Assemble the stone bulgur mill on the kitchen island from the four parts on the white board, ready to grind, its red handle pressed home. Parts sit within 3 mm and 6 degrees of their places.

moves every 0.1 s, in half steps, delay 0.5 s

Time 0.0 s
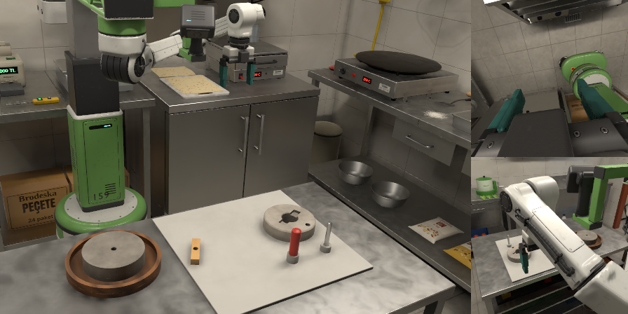C525 R508625647500600500413500451094e458602701

hold
R500496500
R500484500e500484500
R500470500e500470500
R500458500e500458500
R500448500e503452499
R500448500e503450499
R500452500e500454500
R500460500e500462500
R498466499e500468500
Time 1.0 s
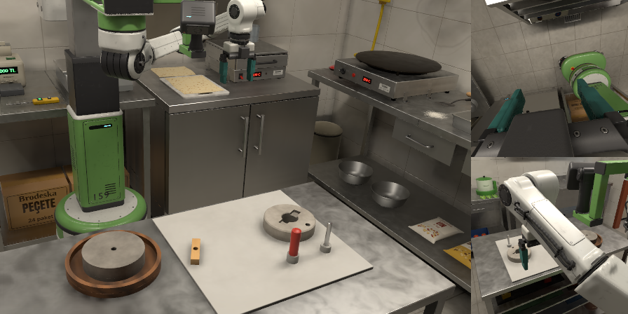C525 R508619647500600500413500451094e458596701

R498468499e500470500
R500470500e500470500
R500470500e500470500
R500472500e500470500
R500464500e500464500
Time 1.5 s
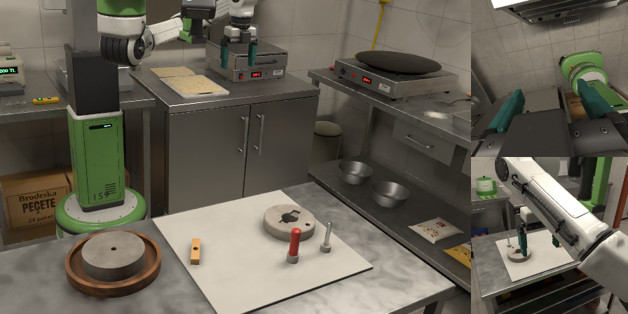C525 R508607647500600500413500451094e458585701

R500460500e500460500
R500464500e499464502
R500478500e496474503
hold
hold
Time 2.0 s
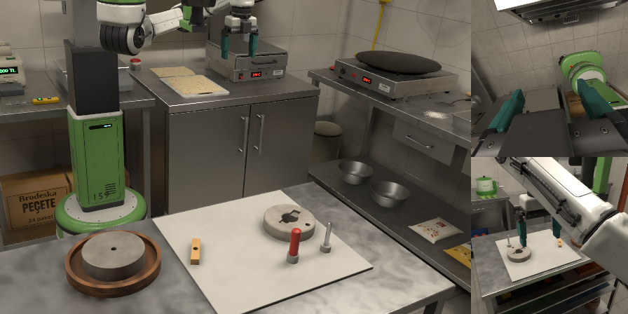C525 R508598647500600500413500451094e458576701

hold
hold
hold
B502500503
B508502514
